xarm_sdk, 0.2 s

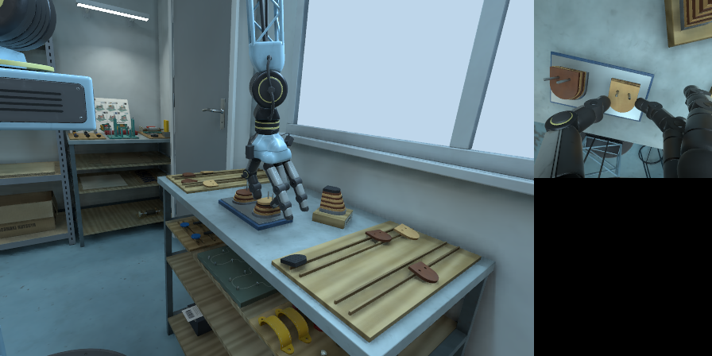R 557 -57 69, 12 7 -99, 18 -98 -5, 40, tips 0 -33 175, 30 105 171, 0 30 178, -30 105 171. Base. Camera 134 -631 307, 57 78 -25, 81 -58 7
arm.set_servo_cartesian([557.0, -56.7, 69.0, -176.9, -7.4, 9.9])
arm.set_gripper_position(224)
arm.move_thumb(0.0, -33.1, 175.2)
arm.move_index(30.3, 105.5, 170.9)
arm.move_middle(0.0, 30.3, 178.2)
arm.move_ring(-30.3, 105.5, 171.0)
base.move(0.0, 0.0, 0.0)

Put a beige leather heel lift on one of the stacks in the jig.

arm.set_servo_cartesian([555.8, -57.3, 67.9, -177.1, -7.4, 9.9])
arm.set_gripper_position(231)
arm.move_thumb(0.0, -34.0, 175.3)
arm.move_index(30.3, 105.4, 171.0)
arm.move_middle(0.0, 31.2, 178.2)
arm.move_ring(-30.3, 105.3, 171.1)
